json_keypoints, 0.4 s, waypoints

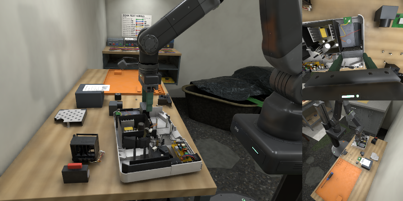R 534 -80 94, 0 0 -100, 18 -98 0, 64. Camera 566 523 379, -7 -91 -41, -100 6 5
{"arm": {"points": [534.8, -80.1, 214.4, 526.7, -38.6, 94.6, 541.7, -120.8, 94.2]}}

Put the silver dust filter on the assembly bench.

{"arm": {"points": [535.2, -79.6, 241.8, 527.7, -41.3, 121.8, 541.7, -118.0, 121.8]}}
